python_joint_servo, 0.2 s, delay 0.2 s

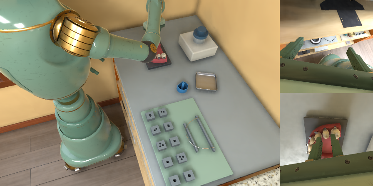R joints 49 19 -44 73 85 -122 2, 522 -176 968, 1 2 -100, 96 -29 0, 22. L joints -11 21 -36 97 -143 39 -54, 267 32 804, 32 -69 -65, -86 -50 11, 110. Torso joints 463. Base. Camera -229 -713 1787, 42 36 -83, 64 -77 -1
right.servo_j([0.856, 0.327, -0.776, 1.281, 1.484, -2.124, 0.040])
right.gripper.move(0.022)
left.servo_j([-0.200, 0.366, -0.633, 1.692, -2.497, 0.673, -0.935])
left.gripper.move(0.110)
torso.move(0.463)
base.move(0.000, 0.000, 0.000)

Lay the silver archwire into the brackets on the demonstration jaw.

right.servo_j([0.776, 0.494, -0.762, 1.546, 1.578, -2.205, 0.181])
right.gripper.move(0.020)
left.servo_j([-0.200, 0.365, -0.633, 1.692, -2.498, 0.672, -0.934])
